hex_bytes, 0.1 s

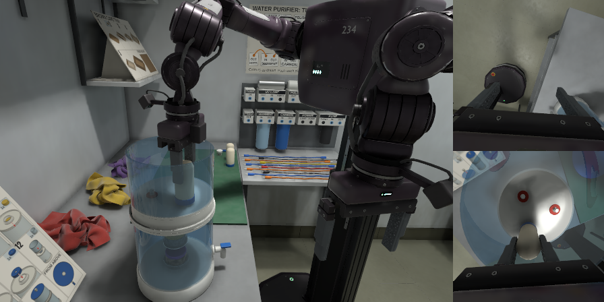R -82 248 497, 0 100 0, 34 0 94, 41. L 211 276 320, 0 100 1, -98 0 -19, 110. Base. Camera 1322, 1 36 93, 100 -3 0

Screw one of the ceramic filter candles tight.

7FF80281B81880CAA7B83800800800800800800000800800800
